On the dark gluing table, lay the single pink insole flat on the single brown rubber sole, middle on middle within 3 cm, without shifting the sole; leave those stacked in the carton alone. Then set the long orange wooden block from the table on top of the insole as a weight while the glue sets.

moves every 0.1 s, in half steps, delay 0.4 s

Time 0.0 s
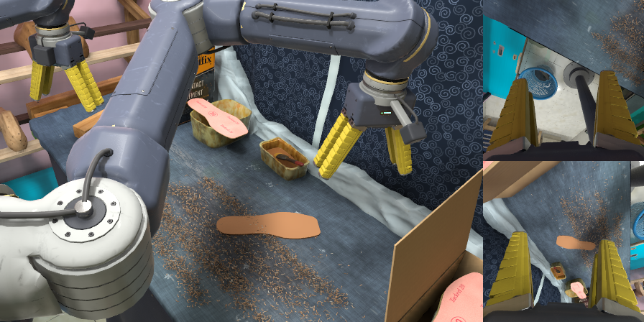C536 R556609398500600500401500484110e479561434 L409621465500600500595500469110e339578418

hold
R493506516503500500500 L487502497
R481514542506498500500 L466502494
R467520570508496501500 L440502491
R460526589513494503500 L422500488
R453532600515494503500 L423498486e425504485
R451534604515494503500 L436496489e442504486
R448534603514494504500 L460498492
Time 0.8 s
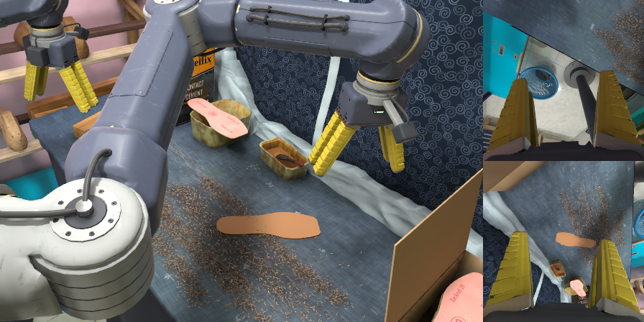C536 R554611403500600503401500484110e476563435 L405621464500600500595500469110e336578418

R450532599514494504500
R449530598515494503500
R450532599515494503500
R452534601515494503500
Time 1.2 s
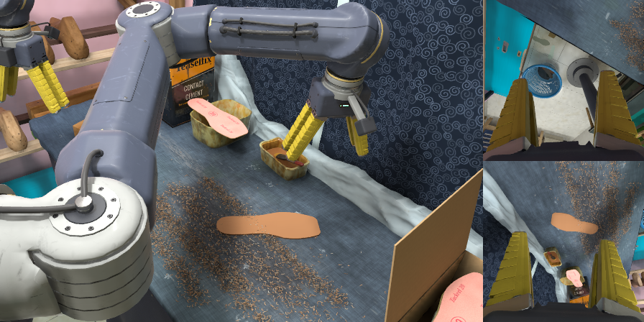C536 R544618424497599512402500479110e464570436 L390621462500600500595500469110e321579415

R453534602515494503500
R453532602517494504500
R453530600517494504500
R453528600517494504500
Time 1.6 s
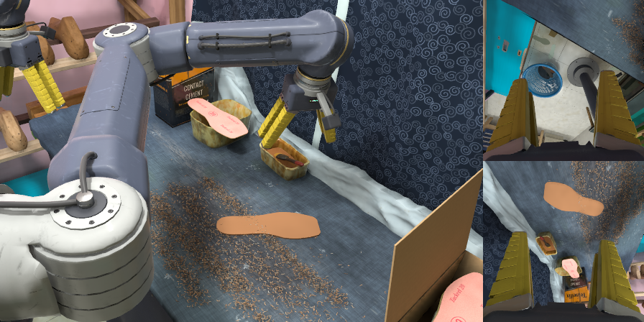C536 R533624444495598521403500475110e453580436 L389621461500600500595500469110e319579414

R452528598515494506500e482554491
R455528595515494506500e489554491
R456530594517494504500e497560490
R458530596517494504500
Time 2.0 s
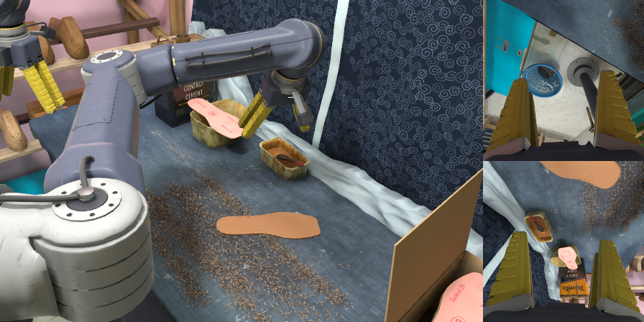C536 R523631465491595530404500471110e446592435 L390621461500600500595500469110e319579414

R457530599517494504500
R457530599517494504500
R457530599517494504500
R459526592515494506500
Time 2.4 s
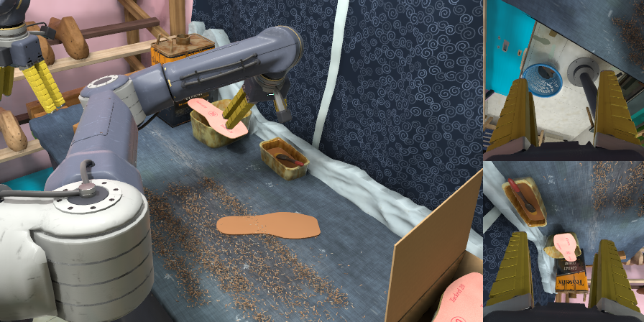C536 R514637485486591538406500467110e444604433 L390621461500600500595500469110e319579414

R463522581514496504500
R474516553510498502500
R489508525
hold
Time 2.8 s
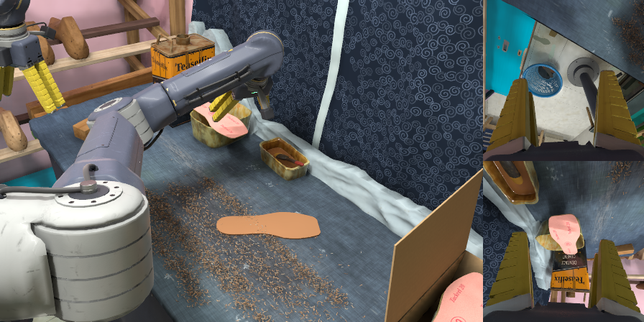C536 R504644506481587546407500462110e447614431 L390621461500600500595500469110e319579414

R503498500
R500498500503500500500
hold
R501506502
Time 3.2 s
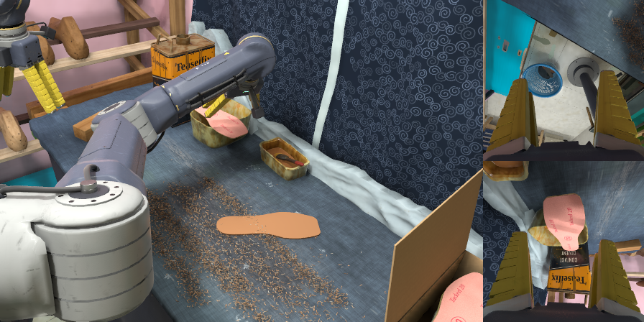C536 R500647515479584549408500461110e449616431 L390621461500600500595500469110e319579414

R498528510
R494550515
R493560519
R493554516
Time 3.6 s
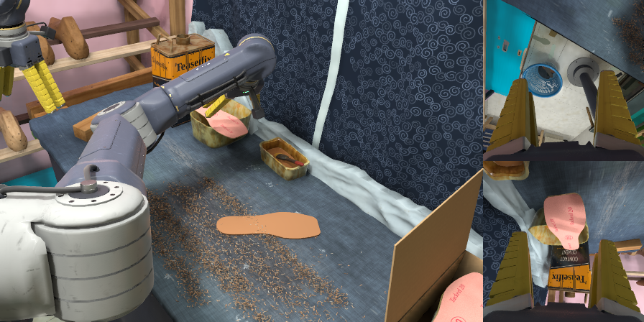C536 R500646515478584550408500461110e448616431 L390621461500600500595500469110e319579414

R495542509502502499500
R497528505
hold
R500504500500500500500
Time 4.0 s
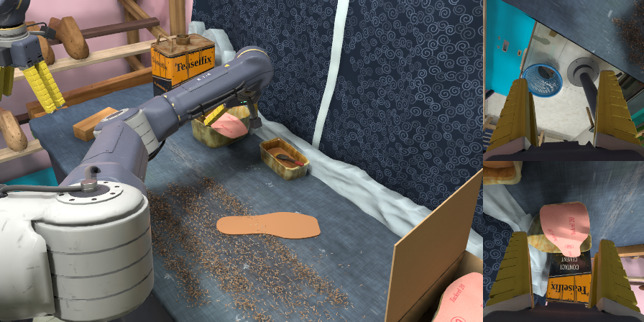C536 R499656518478584550408500460110e449619430 L390621461500600500595500469110e319579414

hold
R500500500500500500464
hold
hold
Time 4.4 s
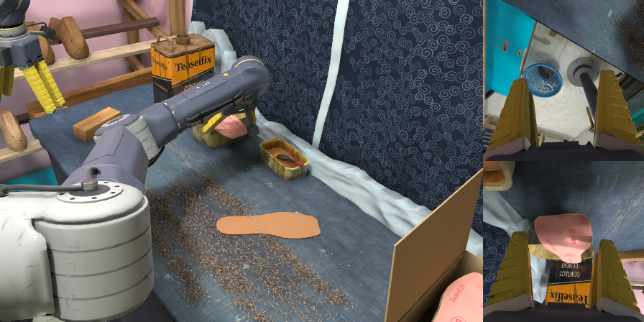C536 R498661519479584551408500461110e449622429 L390621461500600500595500469110e319579414

hold
hold
hold
hold
hold
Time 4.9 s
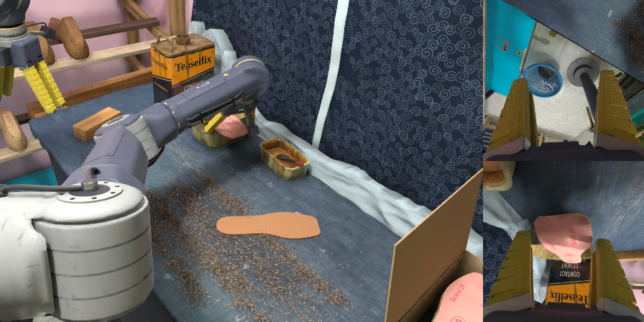C536 R498661519479584551408500461097e449622429 L390621461500600500595500469110e319579414

R500490500
R502476499
R509462489
R518458477
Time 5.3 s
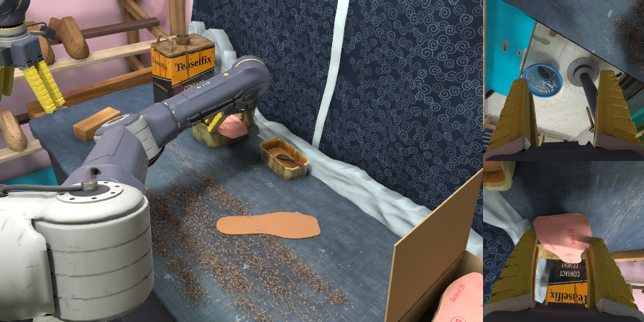C536 R498661519479584550408500461085e450622429 L390621461500600500595500469110e319579414

R521464472
R519474473
R513486484
R505494493
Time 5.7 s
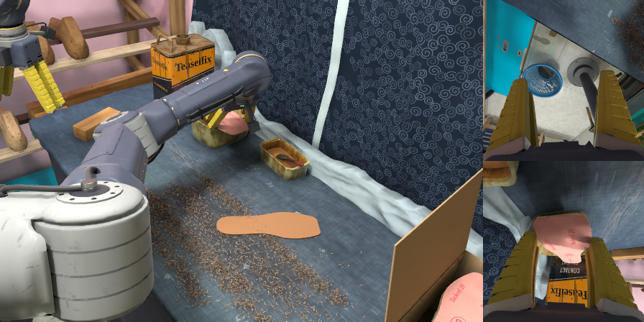C536 R499657518479584551408501461085e449621430 L389621461500600500595500469110e319579414

hold
hold
R502502472500498500500
R502502441500494500500
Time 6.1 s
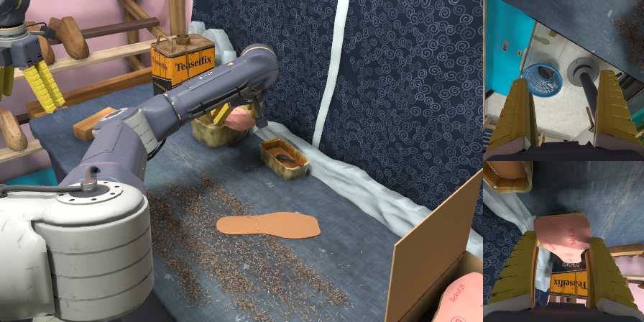C536 R503651513479584551408500461085e449619430 L390621461500600500595500469110e319579414

R499500412500490500500
R499498396498486501500
R503500385498484501500
R512502383498482501500e477462507
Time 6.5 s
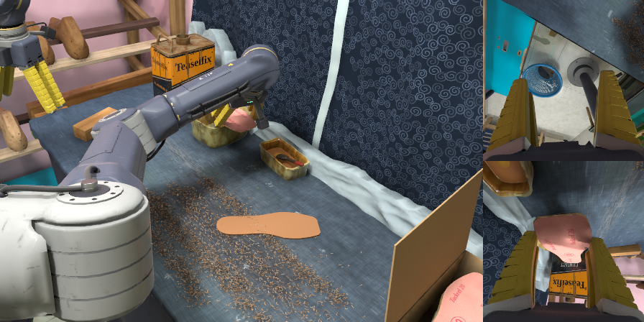C536 R503651507479584551408501460085e447621429 L390621461500600500595500469110e319579414

R518502385496478501500e485408526
R524504386496472501500e506380535
R533510386496466501500e537382534
R542518391496464501500e568394531
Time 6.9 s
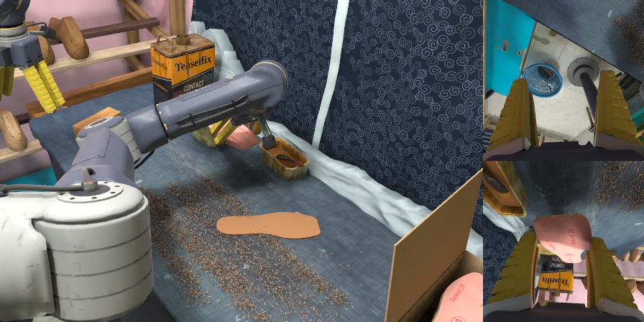C536 R504651487475583550412502452085e441623427 L390621461500600500595500469110e319579414

R552520404496458501500
R558520417497456500500
R567524433497454500500
R573528447499454498500
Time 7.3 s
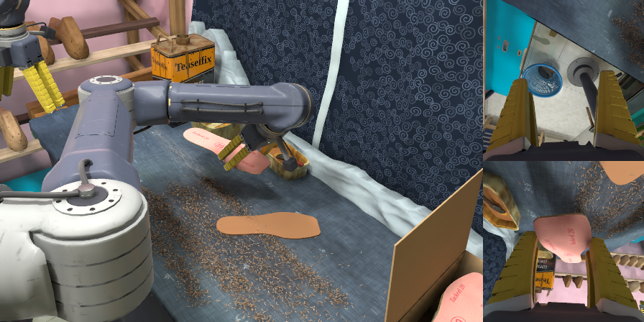C536 R510653464465583543423501436085e442603433 L389621461500600500595500469110e319579414

R573528457499454498500 L500500500
R572532461499458498500
R564550464499464498500
R554570471502470499500
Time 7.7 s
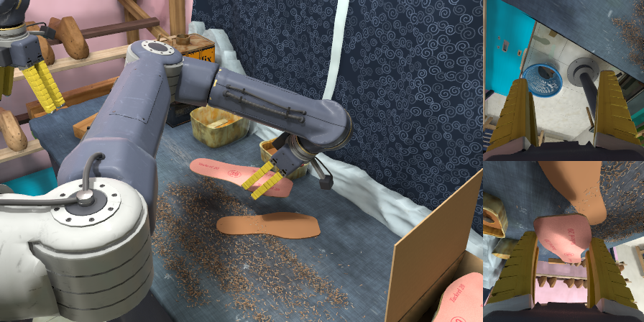C536 R524658447452583528451500413085e470586437 L389621461500600500595500469110e319579414

R531572484502482499500
R515560496
R503540500
R500526500
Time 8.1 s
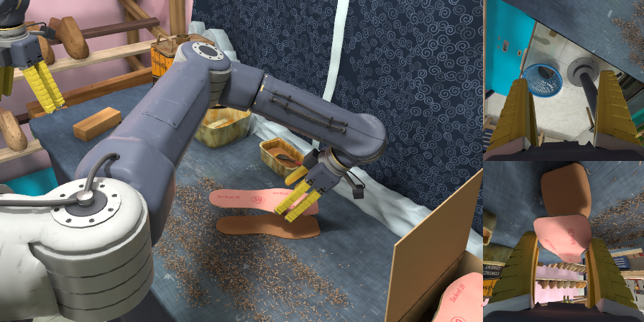C536 R537669440446583513476500403085e488590435 L390621461500600500595500469110e319579414

R500514500500500500500
hold
hold
hold
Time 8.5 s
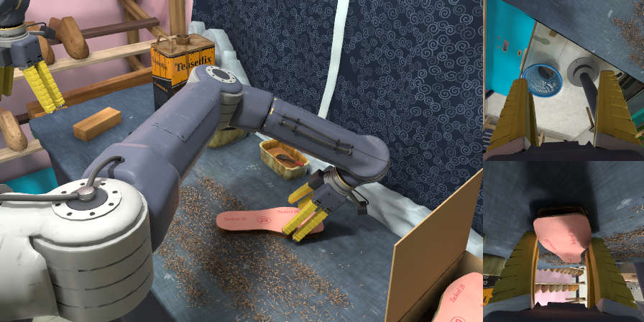C536 R539678439446584512479501402085e490597434 L390621461500600500595500469110e319579414

R500498500500500500519
hold
R500500500
hold
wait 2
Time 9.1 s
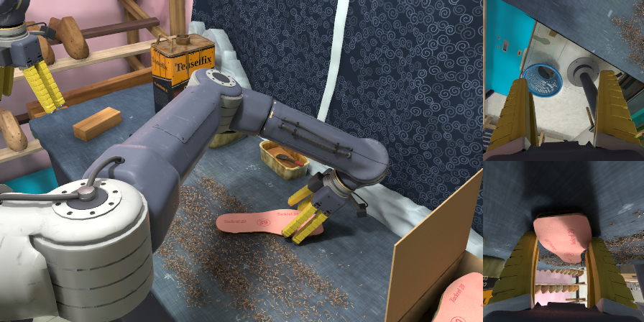C536 R539679439446584512479500402085e490599434 L390621461500600500595500469110e319579414

hold
hold
hold
hold
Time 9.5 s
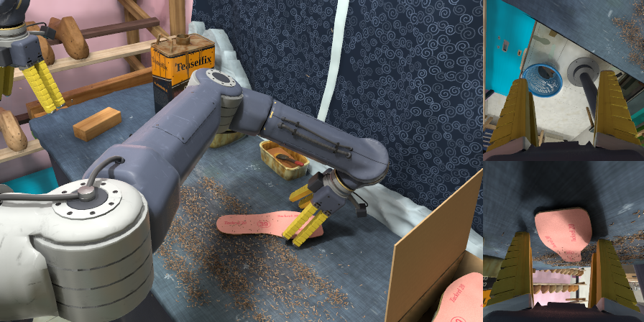C536 R539679439446584512479500402105e490599434 L390621461500600500595500469110e319579414

hold
hold
hold
hold
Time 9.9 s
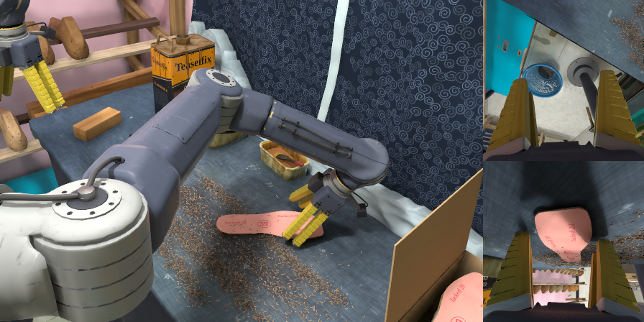C536 R539679439446584512479500402105e490599434 L389621461500600500595500469110e319579414

hold
hold
hold
hold
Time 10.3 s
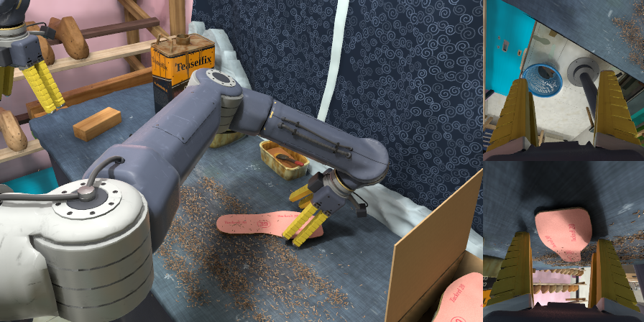C536 R539679439446584512479500402105e490599434 L389621461500600500595500469110e319579414

hold
hold
hold
hold
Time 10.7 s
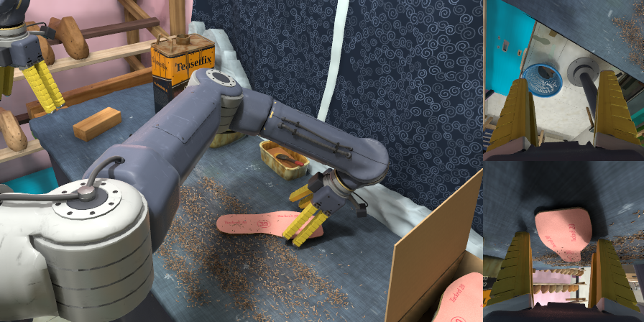C536 R539679439446584512479500402105e490599434 L389621461500600500595500469110e319579414

hold
hold
hold
hold
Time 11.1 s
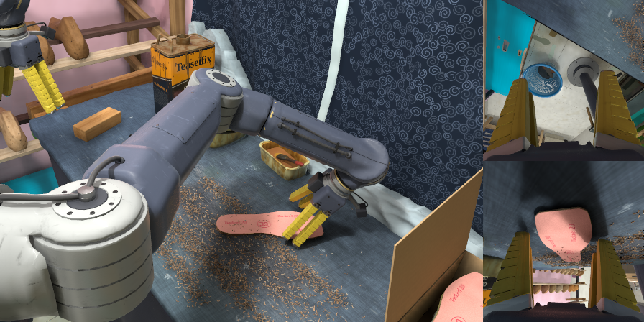C536 R539679439446584512479500402105e490599434 L389621461500600500595500469110e319579414

hold
hold
hold
hold
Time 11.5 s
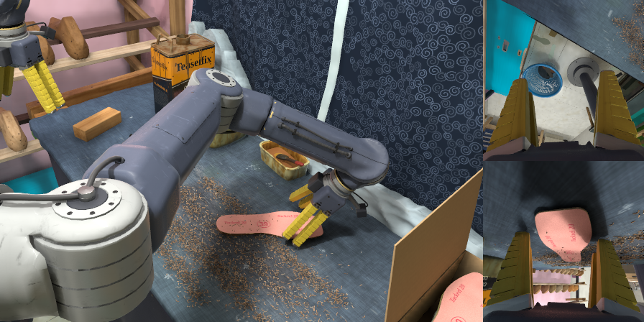C536 R539679439446584512479500402105e490599434 L389621461500600500595500469110e319579414

hold
hold
hold
hold
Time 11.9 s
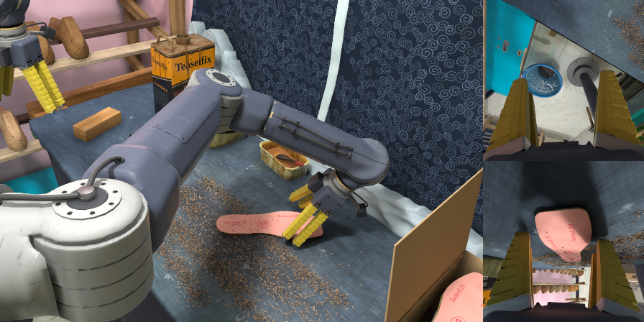C536 R539679439446584512479500402105e490599434 L390621461500600500595500469110e319579414

hold
hold
hold
hold
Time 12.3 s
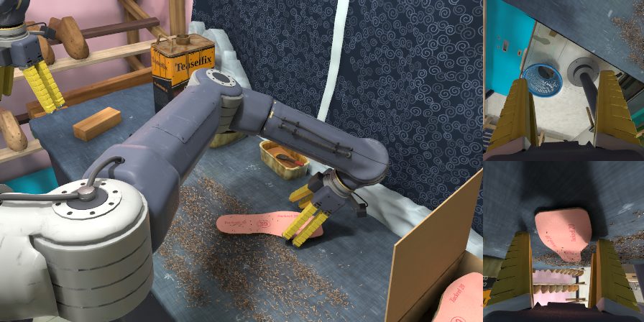C536 R539679439446584512479500402105e490599434 L389621461500600500595500469110e319579414

hold
hold
hold
hold
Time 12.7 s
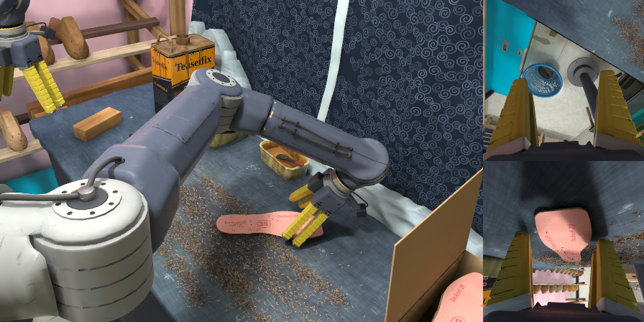C536 R539679439446584512479500402105e490599434 L389621461500600500595500469110e319579414

hold
hold
hold
hold
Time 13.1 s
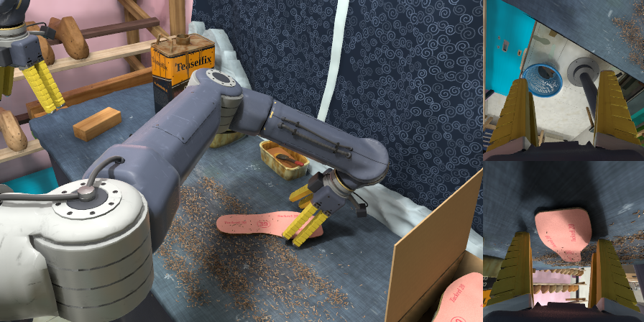C536 R539679439446584512479500402105e490599434 L389621461500600500595500469110e319579414

hold
hold
hold
hold
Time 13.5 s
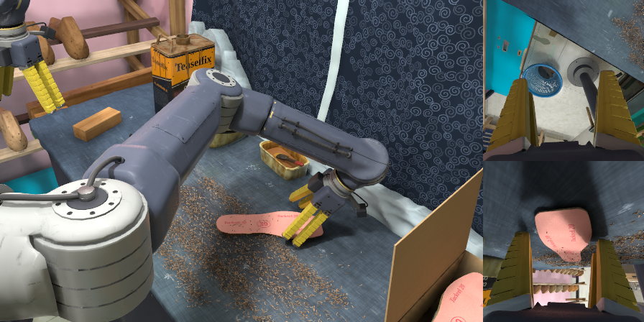C536 R539679439446584512479500402105e490599434 L389621461500600500595500469110e319579414

hold
hold
hold
hold
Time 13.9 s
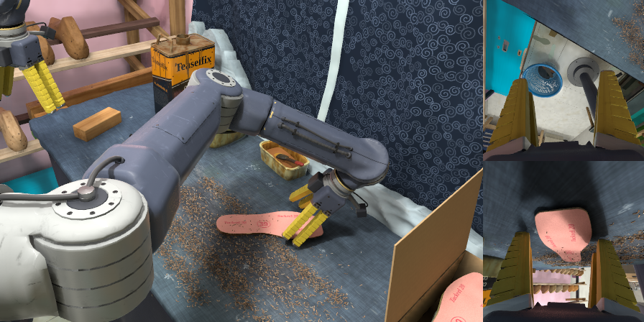C536 R539679439446584512479500402105e490599434 L389621461500600500595500469110e319579414

hold
hold
hold
hold
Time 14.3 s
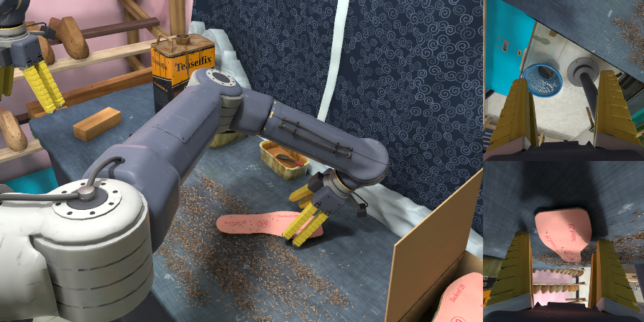C536 R539679439446584512479500402105e490599434 L389621461500600500595500469110e319579414

hold
hold
hold
hold
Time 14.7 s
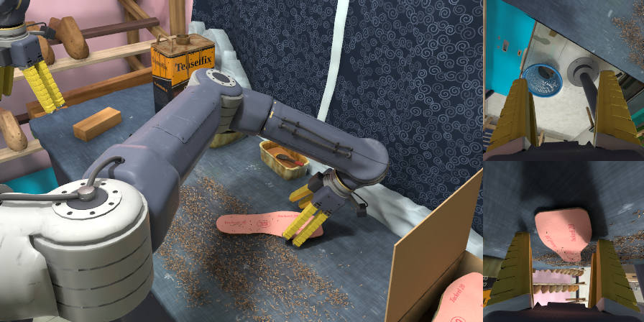C536 R539679439446584512479500402105e490599434 L389621461500600500595500469110e319579414

hold
hold
hold
hold
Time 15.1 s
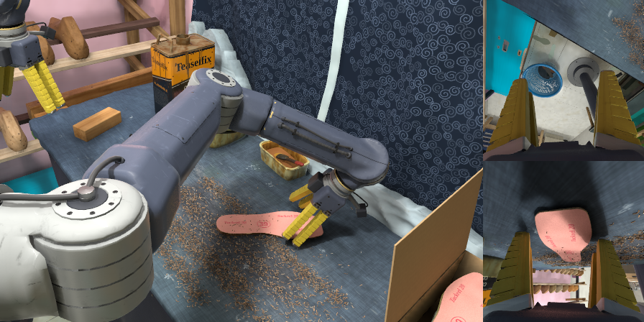C536 R539679439446584512479500402105e490599434 L389621461500600500595500469110e319579414

hold
hold
hold
hold
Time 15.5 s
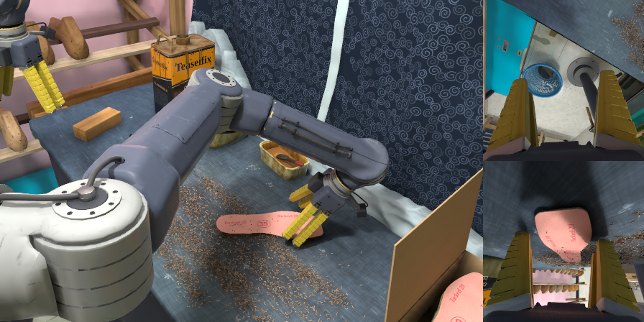C536 R539679439446584512479500402105e490599434 L389621461500600500595500469110e319579414

hold
hold
hold
hold
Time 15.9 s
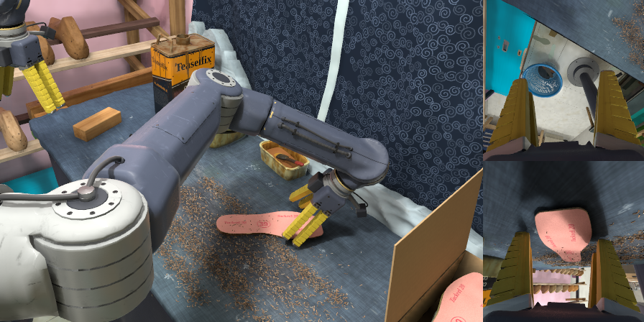C536 R539679439446584512479500402105e490599434 L389621461500600500595500469110e319579414

hold
hold
hold
hold
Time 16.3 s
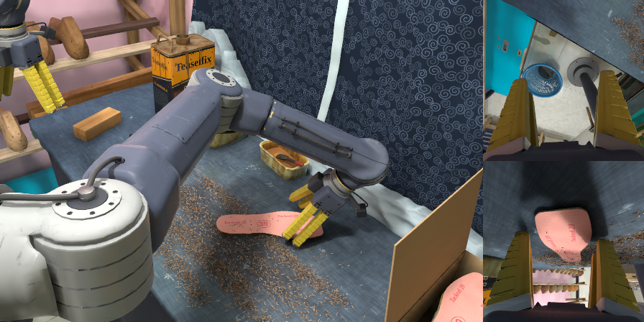C536 R539679439446584512479500402105e490599434 L389621461500600500595500469110e319579414

hold
hold
hold
hold
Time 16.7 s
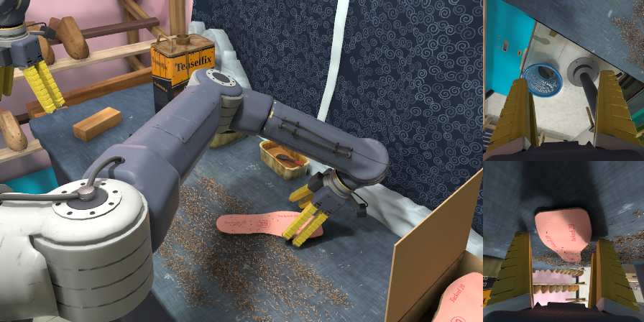C536 R539679439446584512479500402105e490599434 L389621461500600500595500469110e319579414

hold
hold
hold
hold
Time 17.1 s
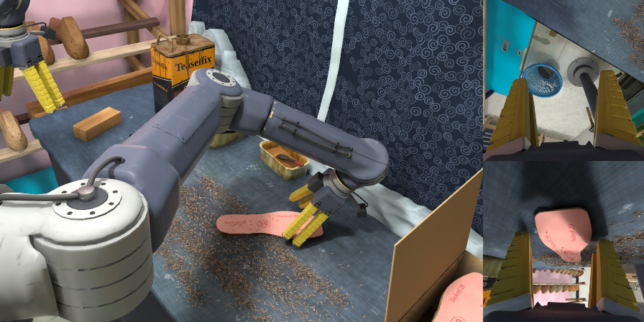C536 R539679439446584512479500402105e490599434 L389621461500600500595500469110e319579414

hold
hold
hold
hold
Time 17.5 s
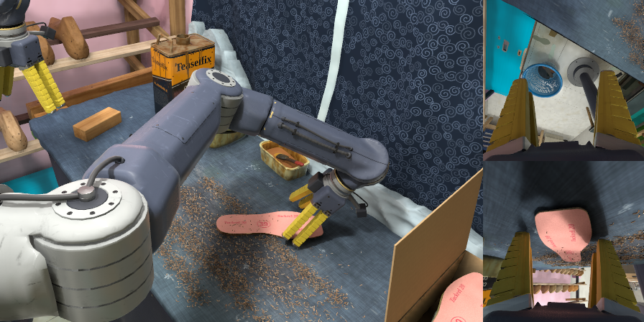C536 R539679439446584512479500402105e490599434 L389621461500600500595500469110e319579414

hold
hold
hold
R503486500500500500503 L489486483
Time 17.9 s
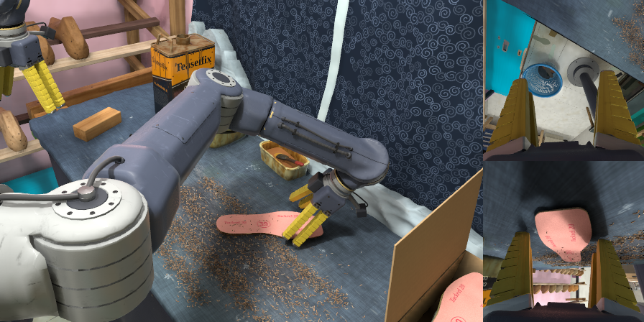C536 R539679439446584512479500402105e490599434 L389621461500600500595500469110e319579414

R506468500500500500491 L476472465
R506442498 L461454447
R506424500499500498483 L453446438
R500408506496504495500 L449440433e435448466
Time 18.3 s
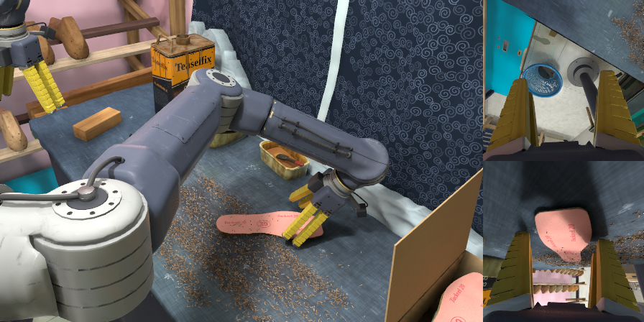C536 R539679439446584512479500402105e490599434 L389621461500600500595500469110e319579414

R486404514492508494500 L451440432e439450465
R457422539483516483500 L457450442
R431450561475524474500 L468462456
R412474579477528467500 L481480477
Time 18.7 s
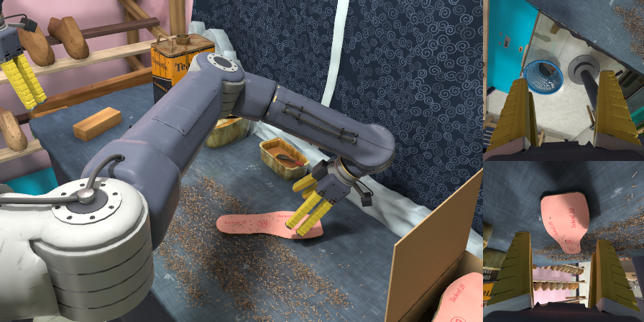C536 R541668439447584512479500402100e491589435 L383613452500600501595500469110e309571410

R412486582485528463500
R412496585494524458500 L502498499
R412504585502518456503
R412512582510510453500
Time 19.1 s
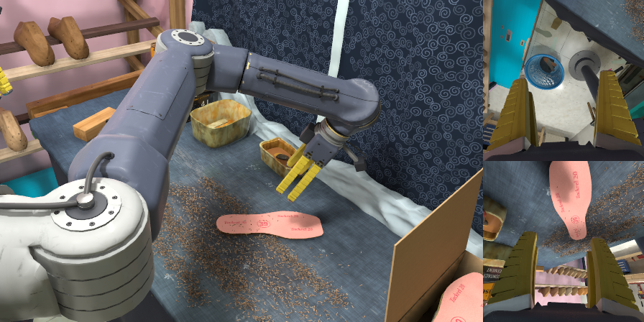C536 R533652446458591508467494406088e473583437 L374602440500600501595500469110e298562403

R413516583514504452500
R410520583517494452497
R412522579520488452500
R414524578521482456500
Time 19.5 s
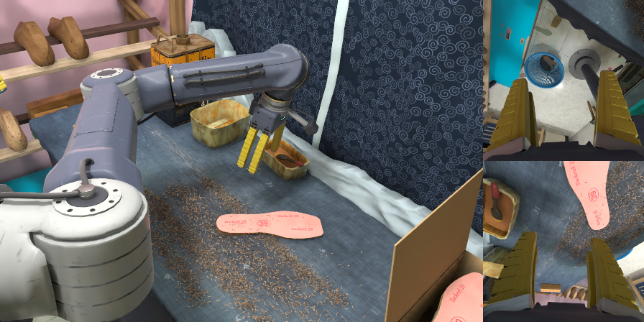C536 R515649463488599507450500413088e441603432 L373601439500600500595500469110e297561403

R414522581521476459507e490608432
R411518580520470462500e532614439
R402520580519464463500e567614446
R397522576517458467500e589596459
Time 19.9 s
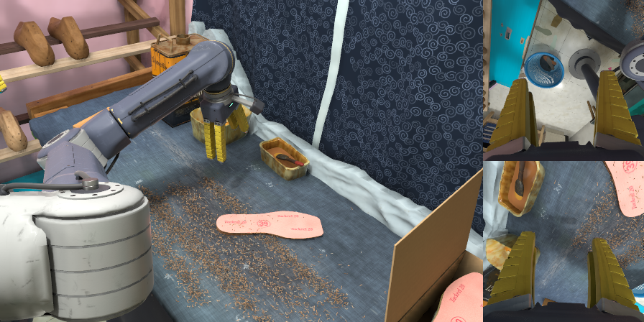C536 R498652480523596518456526414092e424630418 L373601439500600500595500469110e297561403

R395526570514454473500e575568471
R398526565509450477500e539538481
R398522562506448479500e510518487
R394518560503448482500e496504495
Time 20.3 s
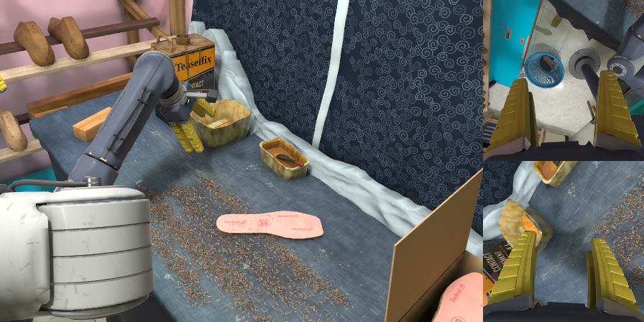C536 R479654496543582536484547413090e428651406 L373601439500600500595500469110e297561403

R389510557500448484500e491492505
R385504553497448484500
R384504548491448484500
R381508545487448482500
